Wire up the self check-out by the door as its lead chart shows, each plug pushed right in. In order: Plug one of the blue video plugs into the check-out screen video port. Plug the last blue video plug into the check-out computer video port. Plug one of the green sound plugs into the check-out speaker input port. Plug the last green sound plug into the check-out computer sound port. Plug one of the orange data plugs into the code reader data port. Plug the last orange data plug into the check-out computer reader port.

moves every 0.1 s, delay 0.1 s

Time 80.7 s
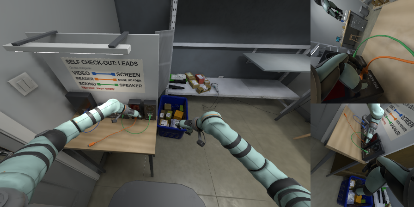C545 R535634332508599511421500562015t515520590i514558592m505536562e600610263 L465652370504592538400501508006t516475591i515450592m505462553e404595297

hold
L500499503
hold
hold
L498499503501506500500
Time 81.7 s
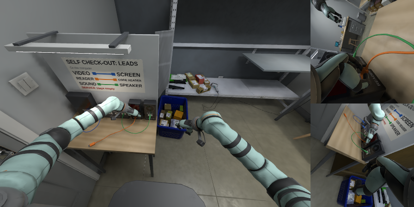C545 R535634332508599511421500562015t515520590i514558592m505536562e600610264 L464652373507592538401501517006t518475591i515450592m505462553e407595300

L500499507
Lt499481489
hold
hold
L499499503t499490496i502510495
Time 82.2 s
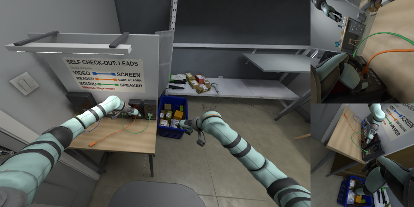C545 R535633332508599511421500562015t515520590i514558592m505536562e600610264 L465652374507592538401501517006t518475591i516450592m505462553e408595301

L499500500t499500500i500501500
L499500499t499501500i499499500
Lt499502500i499498500
Lt499503500i499498500
L500497498t500503500i500498499
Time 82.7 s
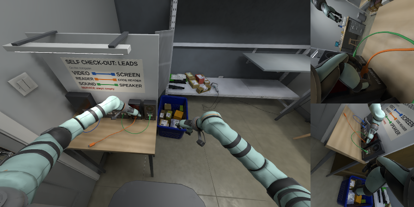C545 R535634332508599511421500562015t515520590i514558592m505536562e600610263 L464653372507592538401501517009t518476591i515448592m505462553e407595299

L499489494t500503500i500496499e492493500
L498482490500499500500i500496500m500500501
L497482485500493500500t498503500i499493500m500501504
L495485480500485500500t497502500i499495500m500500505
L492487471500477500500t497501500m500500505
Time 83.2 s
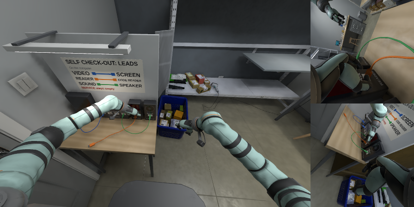C545 R535634331508599511421500562015t515520590i514558592m505536562e600610263 L463646368504592539400500509016t517481591i515442592m505463555e397590295

L489487465500471500500t498500500m500500505
L486488463499467500500m500501504e476505469
L483489466500465499500t499500500m500501503e484516466
L475491472501463500500
L467494476500463500500m500500501
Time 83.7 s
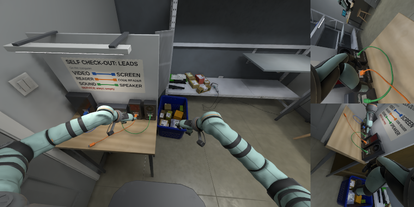C545 R535634332508599511421500562015t515520590i514558592m505536562e601611263 L454640349482592534413501451017t514481591i514440592m505464562e384594278

L461497480500463500500
L457499482500463501500
L457499482500463501500
L457499482500463502500
L456500483499463502500
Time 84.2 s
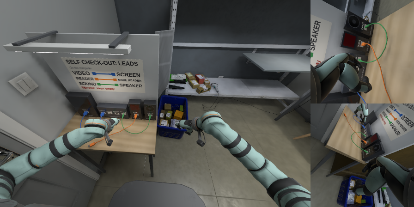C545 R535634332508599511421500562015t515520590i514558592m505536562e601610263 L432639338465592515465501406017t514481591i514440592m505464562e381600263

L455501483499463501500
L456501482499463501500
L459502483499464502500
L466507486499470502500
L473514490499477502500
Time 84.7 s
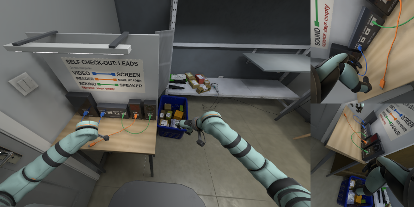C545 R535634332508599511421500562015t515520590i514558592m505536562e601610263 L408640329464592489531501405017t514481591i514440592m505464562e386609253

L481525494499487501500
L487532497e495496496
L491529498e494495498
L495522498e498498499
L498512499e500499500
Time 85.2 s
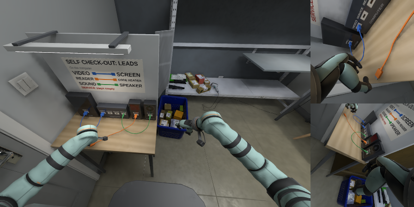C545 R535634332508599511421500562015t515520590i514558592m505536562e601610263 L400654326465592482546501411017t514481591i514440592m505464562e386609251

Le500499501
hold
hold
hold
hold
L500506498500496500500
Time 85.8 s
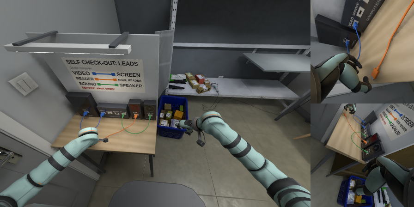C545 R535634332508599511421500562015t515520590i514558592m505536562e600610263 L399656327465592482546501411017t514481591i514440592m505464562e386609251

L501513498500493500500
L501516498501494500500
L501517498t500497500i500503500
L501513498t500495500i500505500
L501508498i500505500
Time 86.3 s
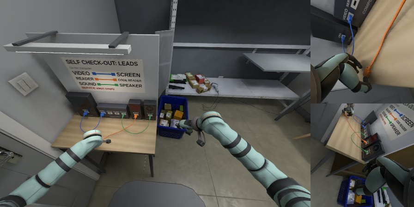C545 R535634332508599511421500562015t515520590i514558592m505536562e600610263 L400665326466592480553501415014t514479591i514442592m505464562e390612251

L501503499500500500500i501505500
Li501505500
Lt501498500i501505500
Lt500498500i500505500
Lt500501500i500501500
L500499499t500494497i501506497m500500499
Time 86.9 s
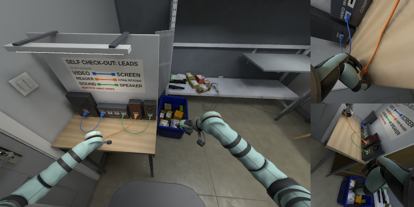C545 R535634332508599511421500562015t515520590i514558592m505536562e600610263 L400666326466592480553501415007t514476591i515449592m505464562e390613251

Lt502487493i503512492m500500497
Lt502482490i503516489
Lt502483491m500500497
Lt502482491i499517490m500500497
Li501517489
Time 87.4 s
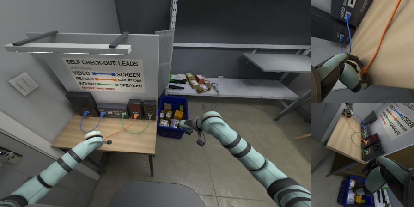C545 R535634332508599511421500562015t515520590i514558592m505536562e600610263 L400666326466592480553501415005t514474590i517450591m505464559e390613251

Lm500500497
hold
L500492499
L500482500t503482490m500500498e497497501
L502476501500506500500e490492501
